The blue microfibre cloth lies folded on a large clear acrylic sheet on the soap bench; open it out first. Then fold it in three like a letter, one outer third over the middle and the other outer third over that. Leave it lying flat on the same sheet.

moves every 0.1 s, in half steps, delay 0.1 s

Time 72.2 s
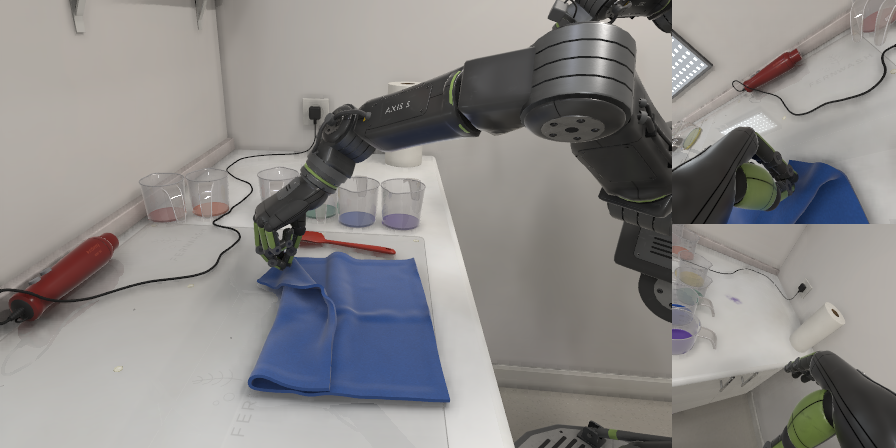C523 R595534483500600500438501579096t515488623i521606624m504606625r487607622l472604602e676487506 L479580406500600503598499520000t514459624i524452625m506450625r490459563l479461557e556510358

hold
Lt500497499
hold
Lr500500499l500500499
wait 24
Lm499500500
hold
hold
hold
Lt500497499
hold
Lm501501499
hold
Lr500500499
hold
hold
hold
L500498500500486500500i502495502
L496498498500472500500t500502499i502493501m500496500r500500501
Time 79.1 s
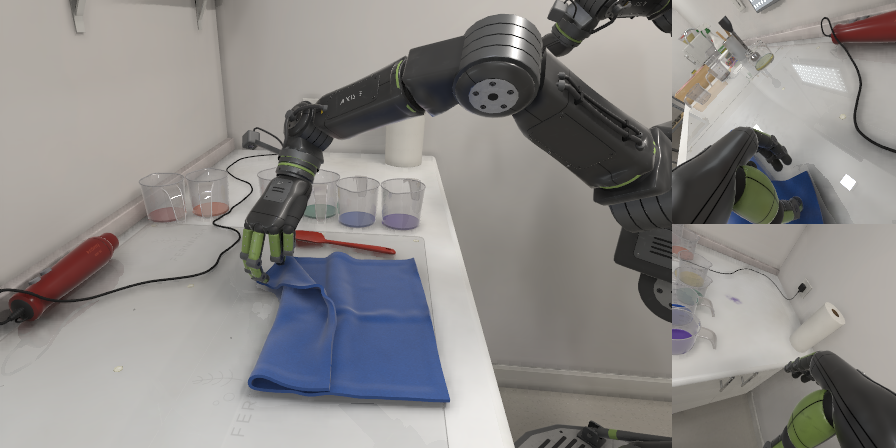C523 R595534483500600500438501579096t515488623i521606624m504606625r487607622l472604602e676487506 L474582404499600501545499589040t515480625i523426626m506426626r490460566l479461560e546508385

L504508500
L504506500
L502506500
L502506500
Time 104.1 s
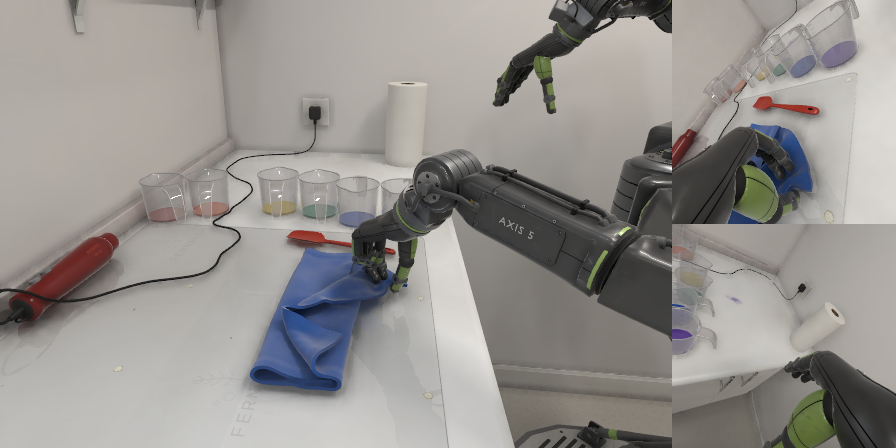C523 R595534483500600500438500579096t515488623i521606624m504606625r487607622l472604602e676487506 L519586401496600503559505419018t515471624i524438625m506440624r490459566l478461560e582551324

L497502506t500495500i500503501m500504501
L497502506t500495500i500503501m500504501
L497502506t500495500i500504500m500504500
Lt500495500i500505500m500505500
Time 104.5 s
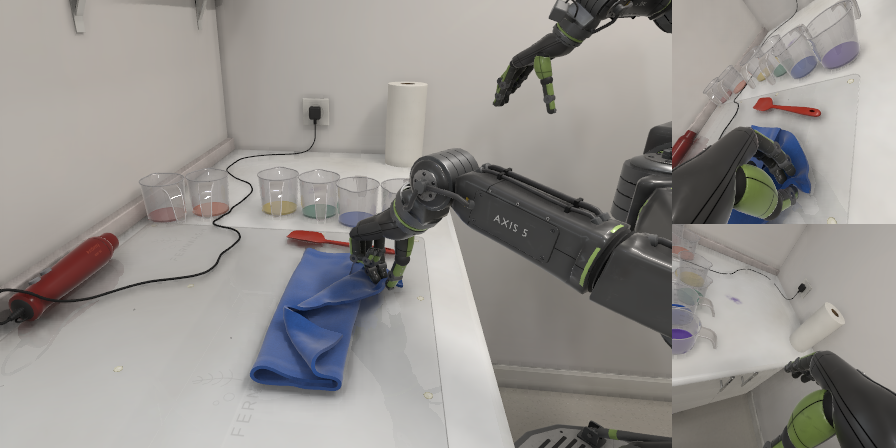C523 R595534483500600500438500579096t515488623i521606624m504606625r487607622l472604602e676487506 L518586402496600504559505419006t515466625i523444625m506446625r490459566l478461560e581551324

L498502504t500494500i500505500m500505500
Lt500493499i500505500m500505500
L500502502t501497499i500506499m500506500
L500494502t501493498i500504499m500502499
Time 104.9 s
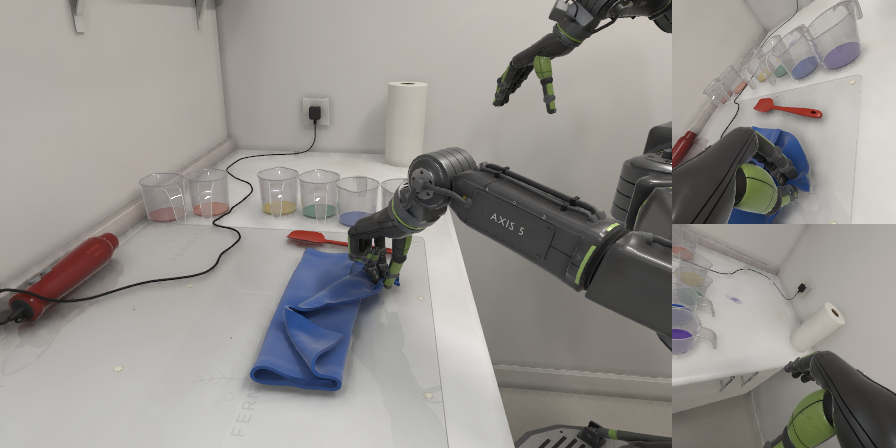C523 R595534483500600500438500579096t515488623i521606624m504606625r487607622l472604602e676487506 L518586402496600504559505419003t514466626i524448626m507449626r490459566l478461560e580551324

L500486504t501486496i499504498m499505497r500500499l500500499
L497476506t502478493i498506497m499507495r500500497l501500497
L495470509t502475492i497508497m499510495
L495474509r500500497l501499497
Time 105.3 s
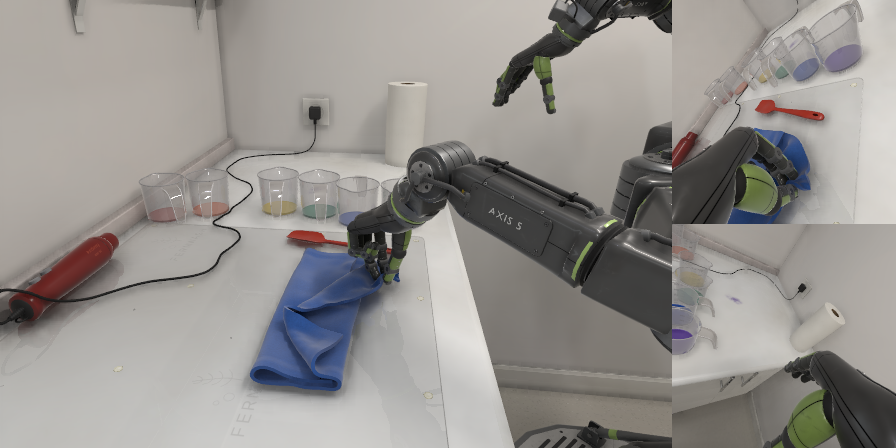C523 R595534483500600500438500579096t515488623i521606624m504606625r487607622l472604602e676487506 L517583403497600503559505419001t515465625i524449625m507449626r490459565l479461559e579550325

L497482508m498510495r500500497l501500498
L498490504i497510496l500500498
Lt501476491m497511494r500500497l500500498
Ll500500498
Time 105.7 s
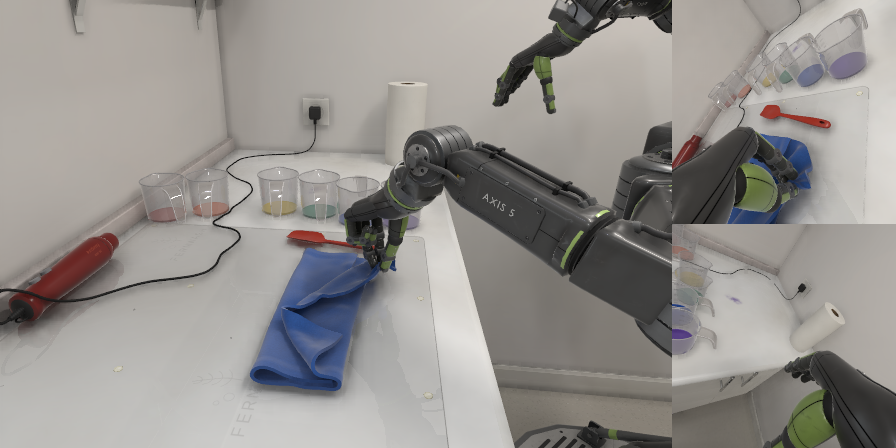C523 R595534483500600500438500579096t515488623i521606624m504606625r487607622l472604602e676487506 L516579404497600503559504419000t515464626i523449626m508449626r490459561l479460555e577550326

Lr500499497l500499498
Ll500499498
Ll500499498
L495490509498496498500r499499498
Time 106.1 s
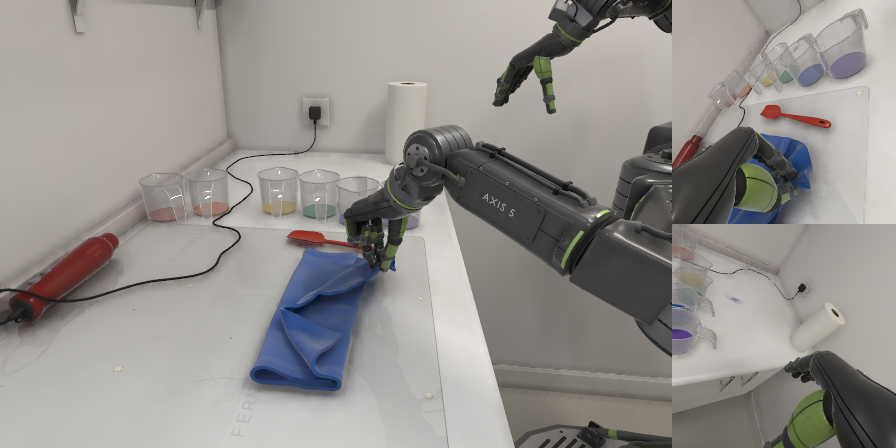C523 R595534483500600500438500579096t515488623i521606624m504606625r487607622l472604602e676487506 L516579404497600503559505419000t515464626i523449626m507449626r490459558l479459552e577550326

L485476515494488497500l500499499
L474466525491480493500
L463464532489474491500r500499499
L455472535489470491500
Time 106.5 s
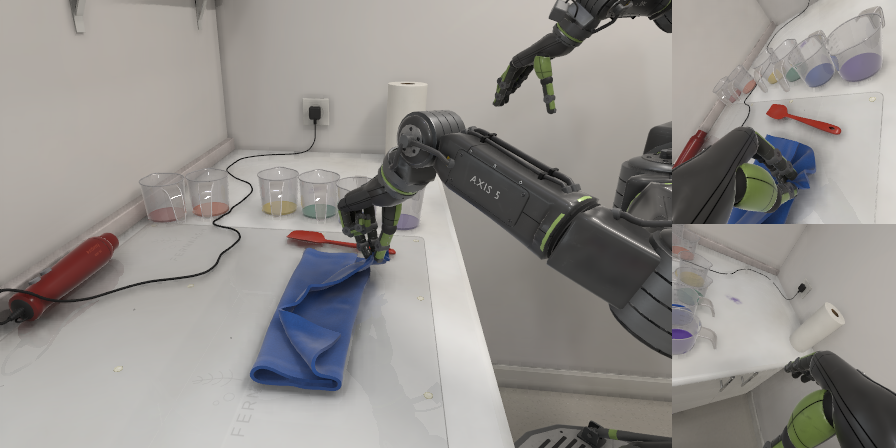C523 R595534483500600500438500579096t515488623i521606624m504606625r487607622l472604602e676487506 L513575406500600500565500424000t515464626i523449626m507449626r490458556l478458551e571548329

L451484533489468491500
L449496529491468489500
L450504527491468489500
L454516525491468491500
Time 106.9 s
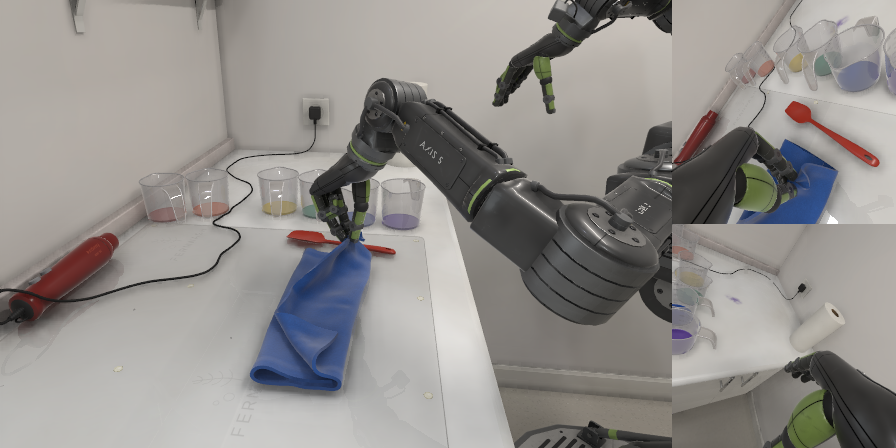C523 R595534483500600500438500579096t515488623i521606624m504606625r487607622l472604602e676487506 L502572413511599493582487444000t514464626i523450626m507449626r490457556l478458551e553548344

L460532520493470493500
L467538513495476494500
L479532508498482496500
L490518505498490498500
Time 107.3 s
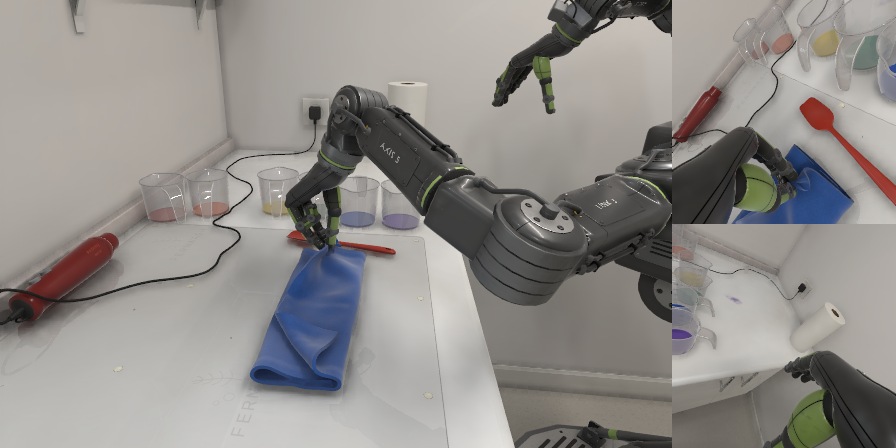C523 R595534483500600500438500579096t515488623i521606624m504606625r487607622l472604602e676487506 L493579416519598492590480462000t513464626i523450626m507449626r490457556l478458551e547549352

L498506500
hold
L502498500500500502500
hold
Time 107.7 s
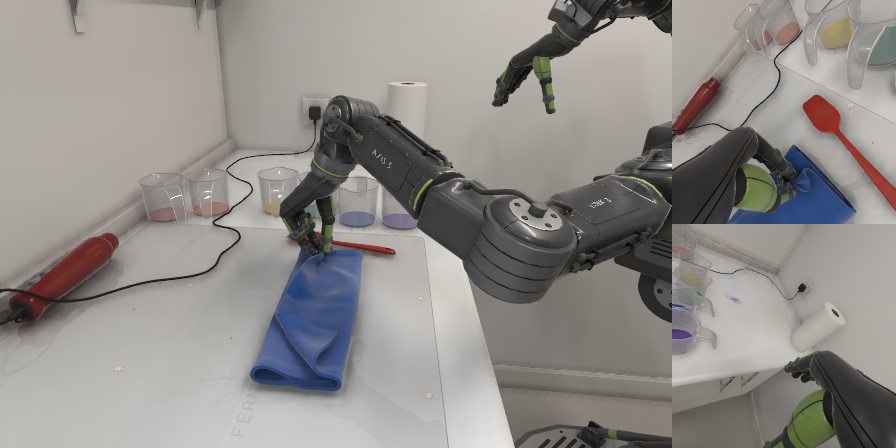C523 R595534483500600500438501579096t515488623i521606624m504606625r487607622l472604602e676487506 L492581417519598492591479465000t513464626i523450625m507449626r490457556l478458551e547549352

hold
L500496502500500504500t503480493i499506498m498508496r500500501
L500494502503500508500t502494497i501494500m499496499r500501504l501502502
L500492502505500508500t502511499i501481501m499485500r500502508l501502506
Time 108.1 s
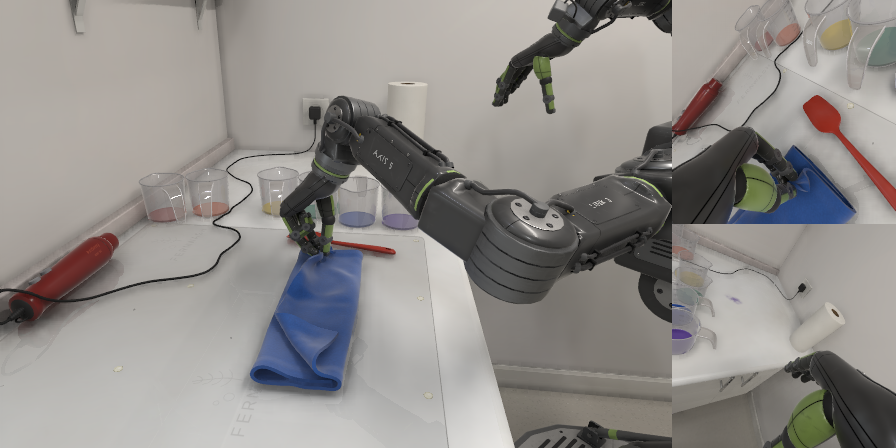C523 R595534483500600500438501579096t515488623i521606624m504606625r487607622l472604602e676487506 L492581417517598492592481465000t513464625i523450626m506449626r490457556l478458551e547549351

L500492502505500508500t502517499i501478499m500481499r500501505l501502508
L498494502503500510500t501519500i500481499m500481499
L498494502503500510500t500510500i500491499m500489500r500500502
L498494502503500508500t500503500l500500501
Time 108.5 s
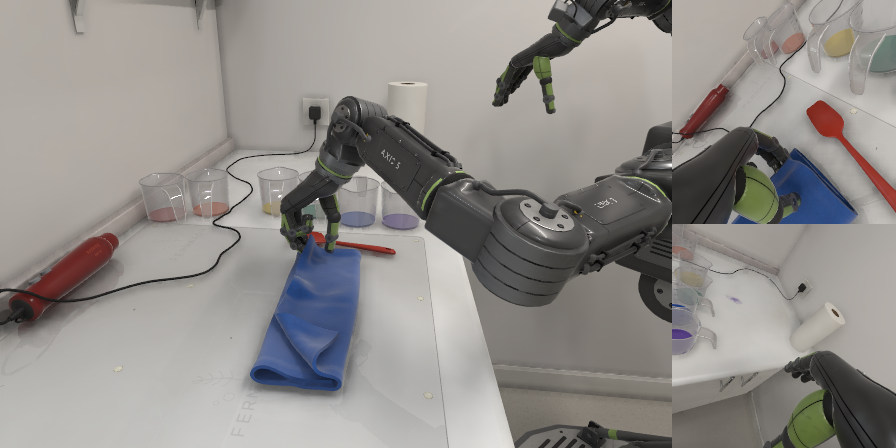C523 R595534483500600500438501579096t515488623i521606624m504606625r487607622l472604602e676487506 L491580417511599495593488465037t515480624i524427625m506428625r490459562l479461559e549549349

L498494502503500508500m500499500r500500502
L498494502503500510500t500499500r500500502
L500490502503502510500
L500476500503508506500r500501501
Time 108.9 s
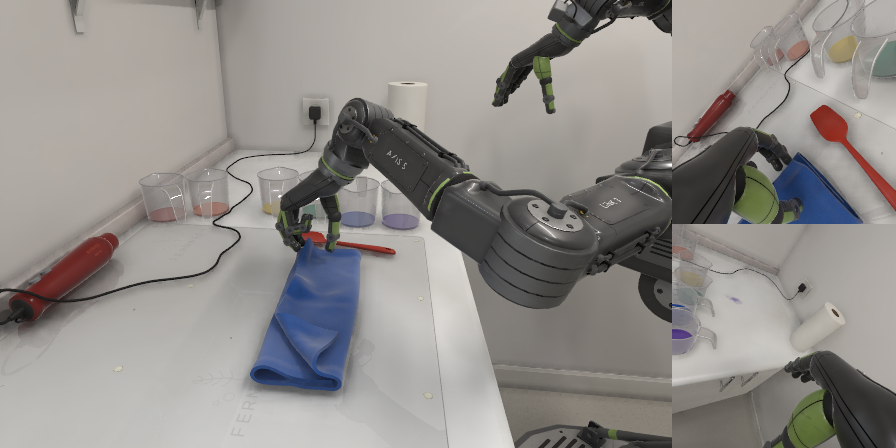C523 R595534483500600500438501579096t515488623i521606624m504606625r487607622l472604602e676487506 L490579418504600497593495464040t515481624i524426625m506425625r490459565l479461560e550548347

L500458500502518502500
L499448492500526498500
L500448484500534496500
L501458470498538496500
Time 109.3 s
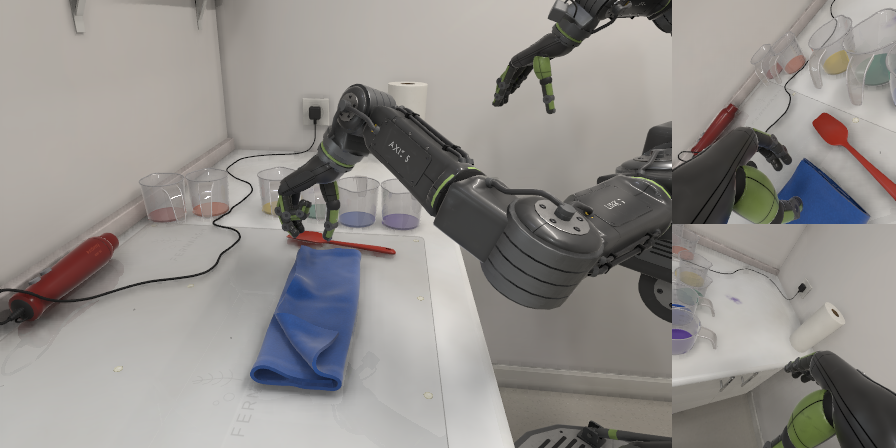C523 R595534483500600500438501579096t515488623i521606624m504606625r487607622l472604602e676487506 L490572417503600498588496453040t515480624i524426625m506425625r490460566l479461560e550548348

L502472460498538496500
L503482451498536496500
L505486449495536494500
L505488449495538494500
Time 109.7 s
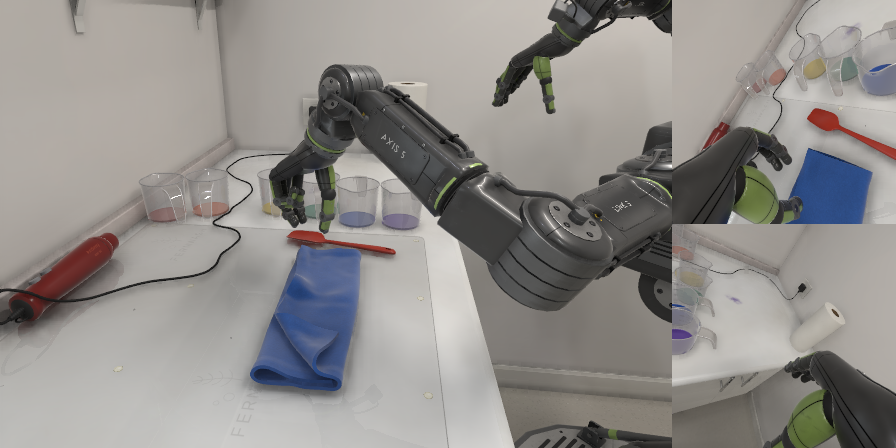C523 R595534483500600500438501579096t515488623i521606624m504606625r487607622l472604602e676487506 L490566409504600495572493431040t515480624i524426625m506425625r490460566l479461560e552548346

L505490449496538496500
L505492447494536497500
L505494445494536497500
L505494445494538497500
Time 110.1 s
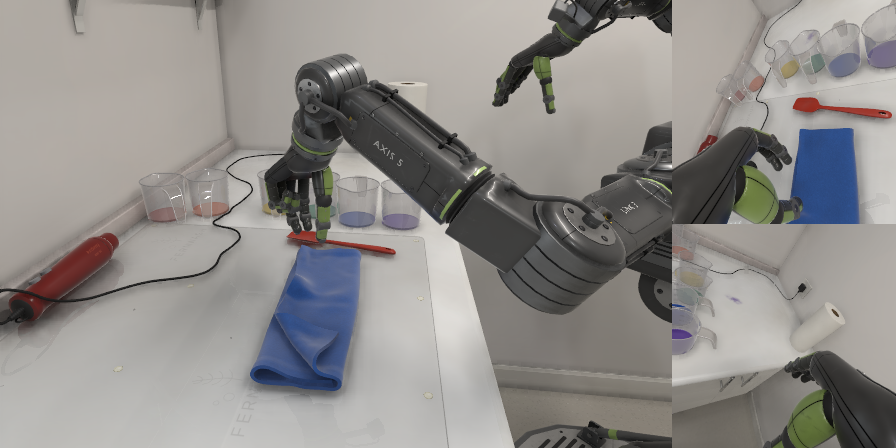C523 R595534483500600500438500579096t515488623i521606624m504606625r487607622l472604602e676487506 L491564397505599490550489414040t515480624i524426625m506425625r490460566l479461560e553547344

L505494445494538497500
L505496447494538497500
L507496449492536497500
L507498449492536499500
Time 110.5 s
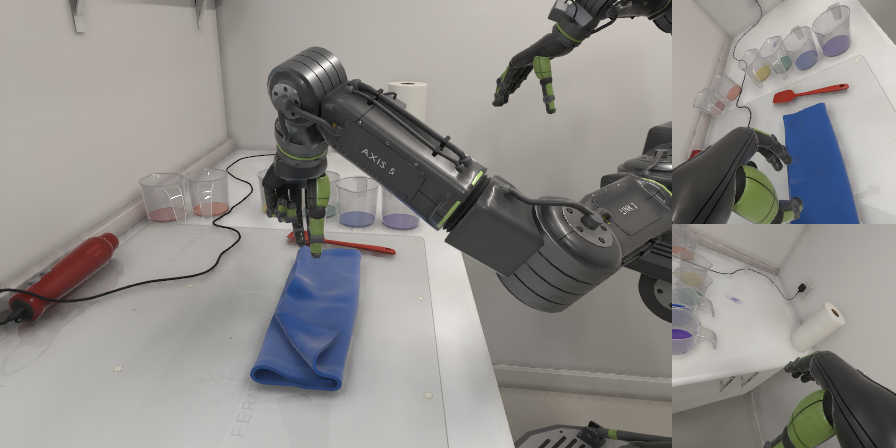C523 R595534483500600500438500579096t515488623i521606624m504606625r487607622l472604602e676487506 L491563383503599484521483404040t515480624i524426625m506425625r490460566l479461560e552547346

L505502449492536499500
L505506453494534499500
L506508461494530499500
L504516463494528501500
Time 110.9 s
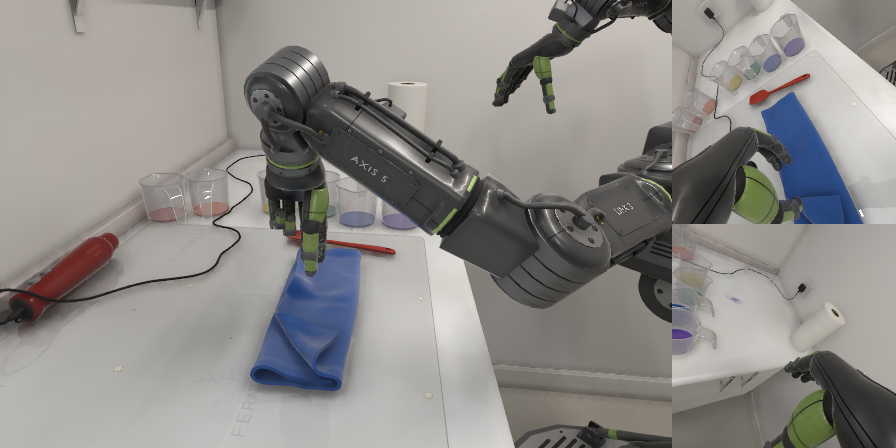C523 R595534483500600500438500579096t515488623i521606624m504606625r487607622l472604602e676487506 L492564372499598479495479402040t515480624i524426625m506425625r490460566l479461560e551547347

L505534465492530501500
L505542469492528501500
L504534478494520501500
L505520487498512500500
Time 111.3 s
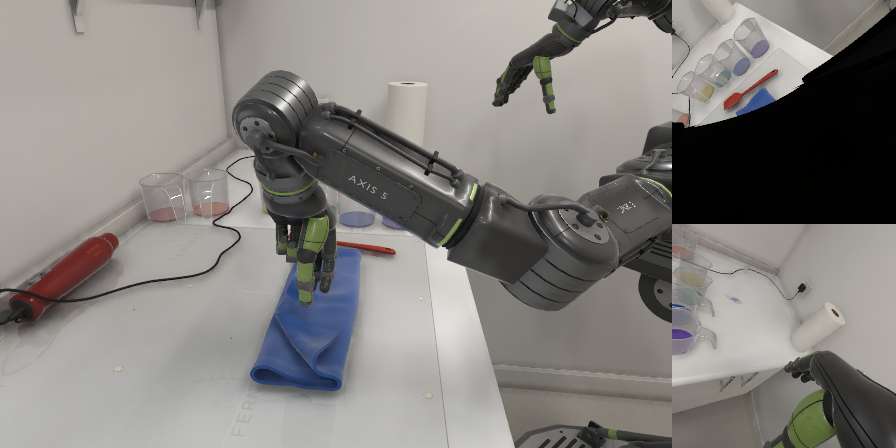C523 R595534483500600500438500579096t515488623i521606624m504606625r487607622l472604602e676487506 L492571365494597475478474406040t515480624i524426625m506425625r490460566l479461560e552547345

L504508496
hold
hold
L496512504498500500500
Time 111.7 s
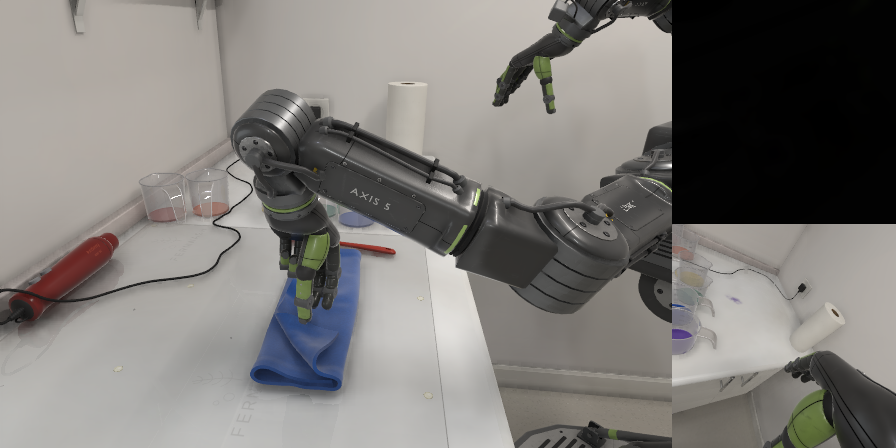C523 R595534483500600500438500579096t515488623i521606624m504606625r487607622l472604602e676487506 L493574364492596474472473408040t515480624i524426625m506425625r490460566l479461560e553547344

L493526507
L495532507
L500528502
L502514500
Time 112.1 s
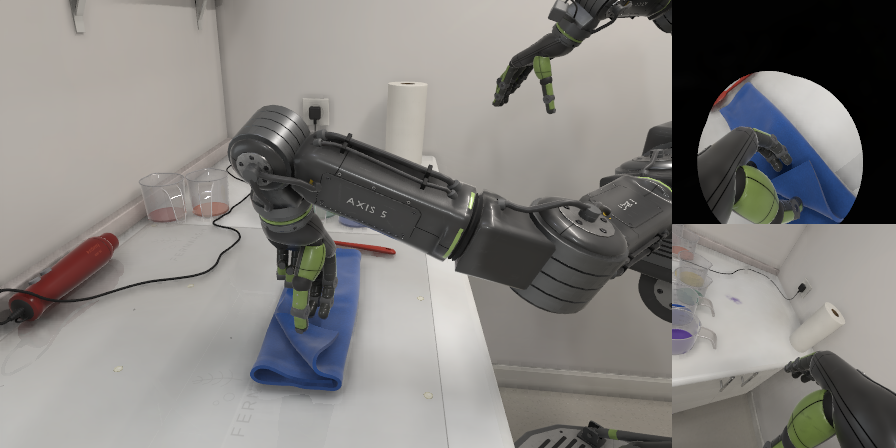C523 R595534483500600500438500579096t515488623i521606624m504606625r487607622l472604602e676487506 L491579364492596473472472408040t515480624i524426625m506425625r490460566l479461560e553547344

L502502502
hold
hold
hold
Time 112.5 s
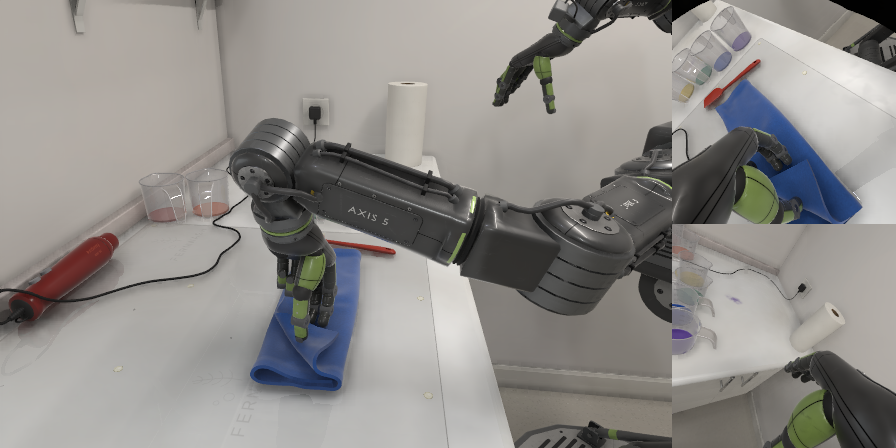C523 R595534483500600500438500579096t515488623i521606624m504606625r487607622l472604602e676487506 L491581364492596473473472408040t515480624i524426625m506425625r490460566l479461560e554547343

hold
L502500500t500495500i500504500m500504500
L502504500
Lt500495500i500504500m500504500
Lt500496500i500504500m500504500
L502500500t500496500i500504500m500504500
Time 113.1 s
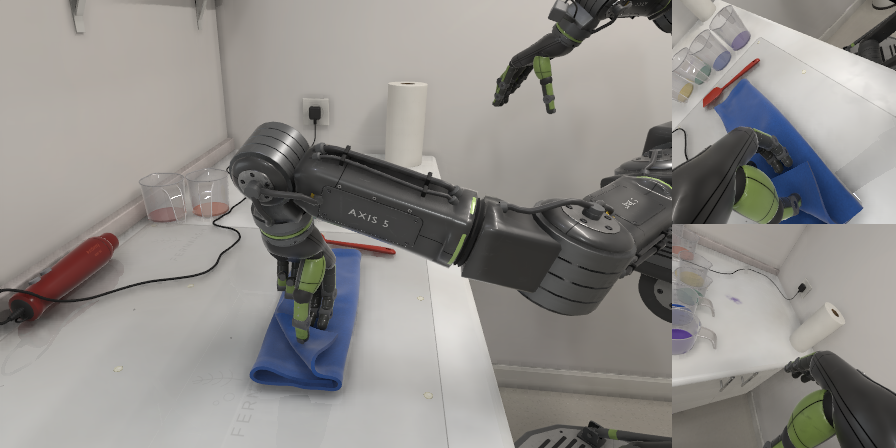C523 R595534483500600500438500579096t515488623i521606624m504606625r487607622l472604602e676487506 L491582364492596473472472408031t515475624i524430625m506430625r490460566l479461560e554546343

Lt500496500i500504500m500504500
L500500498t499496500i500504500m500505500
Lt499496500i500504500
Lt500496500i500504500m500505500
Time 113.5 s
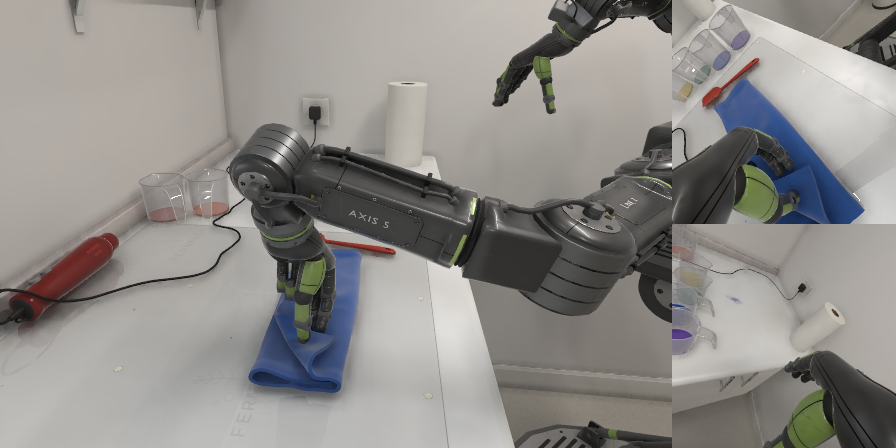C523 R595534483500600500438500579096t515488623i521606624m504606625r487607622l472604602e676487506 L491582364492596473473472408021t515470624i524435625m506435625r490460566l479461560e554547343

L502498498t500495500i500504500m500505500
Lt500495500i500504500m500505500
L502498498t500495500i500505500m500505500
L500498498t500495500i500505500m500505500
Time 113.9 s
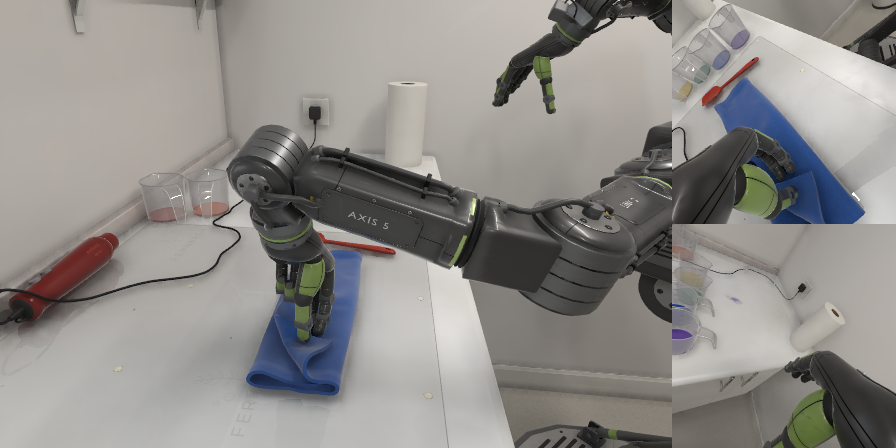C523 R595534483500600500438500579096t515488623i521606624m504606625r487607622l472604602e676487506 L491582363492596473473472408011t515466625i524439625m506440625r490460566l479461560e554546343

Lt500495500i500505500m500505500
Lt500495500i500505500m500505500
L502498500t500495500i499505500m500505500
Lt500493500i499506500m500506500
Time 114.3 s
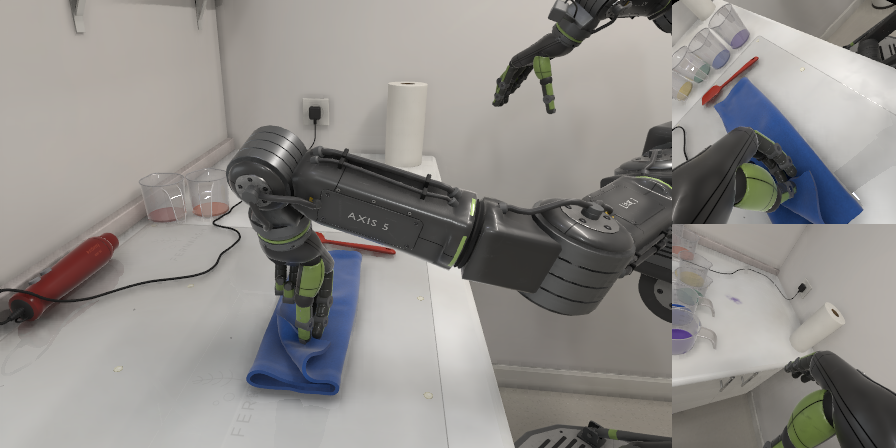C523 R595534483500600500438500579096t515488623i521606624m504606625r487607622l472604602e676487506 L491582363492596473473472408000t515461625i524446626m506446626r490460566l479461560e554547343

L502496500t500493499i500506499m500506499
L500486500500500502500i500505499
L498474498502500502500t500487496i499506498m499508496l500500499
L496470496508502503500t501481493i497508497m499511494r500500497l500500497
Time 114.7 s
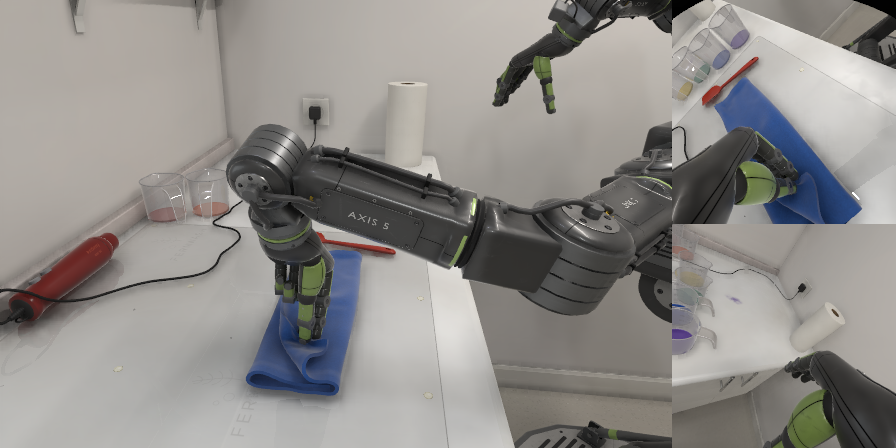C523 R595534483500600500438500579096t515488623i521606624m504606625r487607622l472604602e676487506 L490581362491596474473472408000t516459626i524451625m507447627r490460566l479461560e554547343

L495472494511502507500t501476491i497509496m498514493l501500497
L500482496509500505500r500500497
Li497509496r500500497l501499498
L502498502l500500498
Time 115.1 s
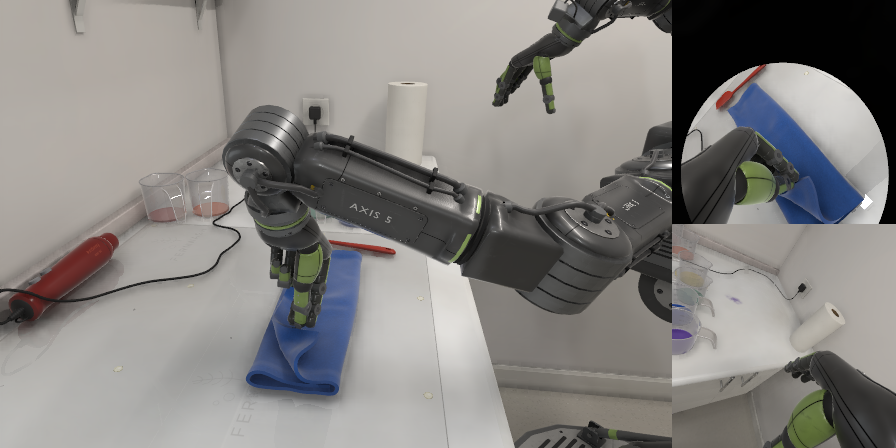C523 R595534483500600500438500579096t515488623i521606624m504606625r487607622l472604602e676487506 L489576361488597480473477407000t514452624i525451625m503454624r490460563l479461557e554547343

Lt502485494m502506497r500500497l500500498
Lt502486494r500500497l500500498
Ll500499498
Lr500499498l500499498
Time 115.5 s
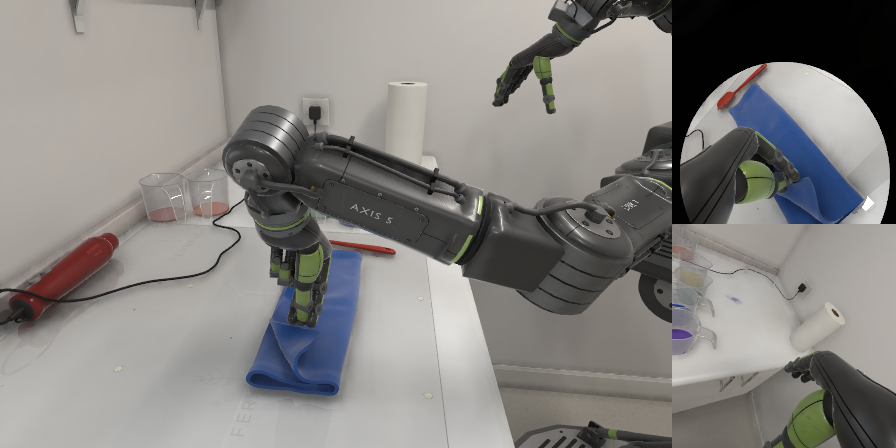C523 R595534483500600500438500579096t515488623i521606624m504606625r487607622l472604602e676487506 L489576361488597480473477406000t515450623i525451625m504455624r490460560l479460554e554547343

Lr500499498l500499498
hold
Lr499499499l500499499
hold
Lr500498499
hold
Lr500498499
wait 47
L493502495500500502500
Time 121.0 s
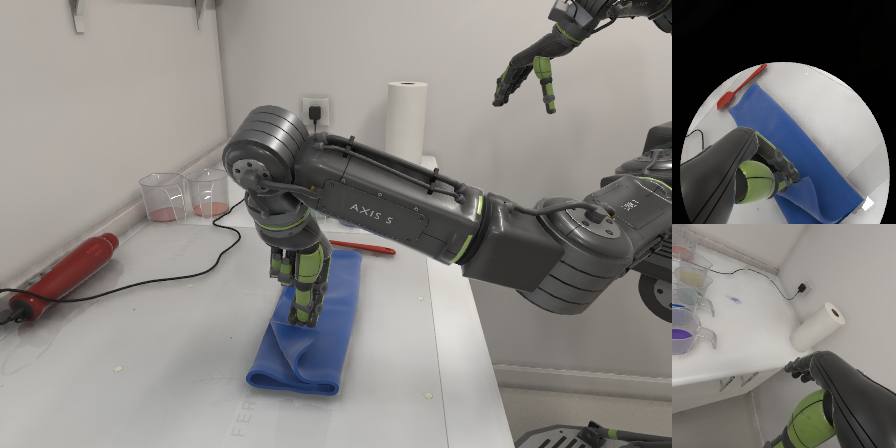C523 R595534483500600500438500579096t515488623i521606624m504606625r487607622l472604602e676487506 L489576361488597480473477406000t515450623i525451625m504455624r490457556l478458551e554547343

L487506489502500504500
L483508488504500504500
L483506488504500504500
L483506488504500504500
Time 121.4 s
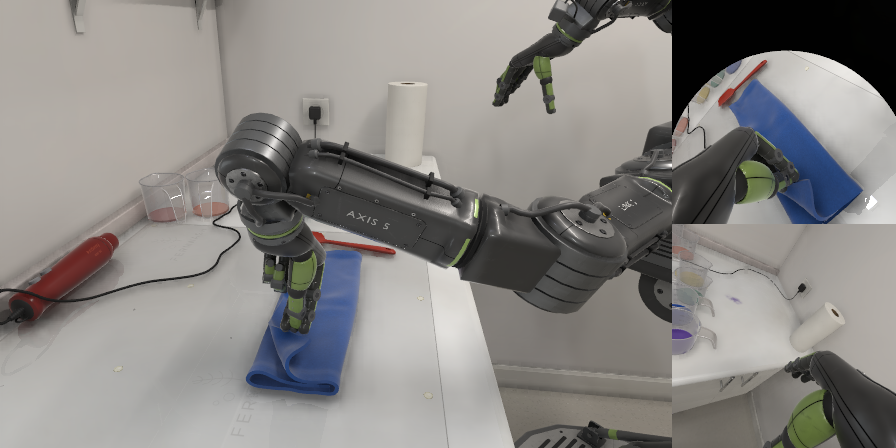C523 R595534483500600500438500579096t515488623i521606624m504606625r487607622l472604602e676487506 L486578359487597482474479406000t515450623i525451625m504455624r490457556l478458551e552547345

L483504488504500504500
L483502486504502504500
L483502486502502504500
L483502486503500506500
